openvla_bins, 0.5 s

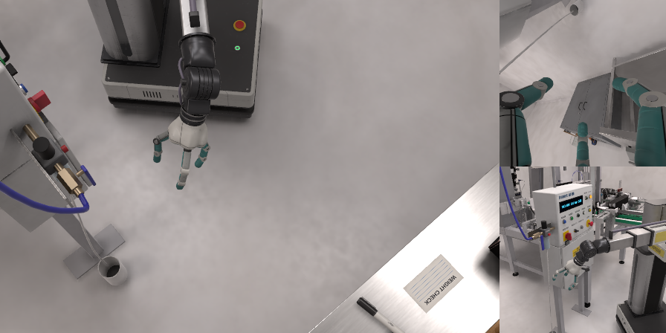R -171 3 1607, -26 75 60, 90 42 -14, 100, tips 0 -58 147, 50 29 147, -50 29 147. Camera 2450, 1 -34 -94

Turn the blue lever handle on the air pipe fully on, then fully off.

done
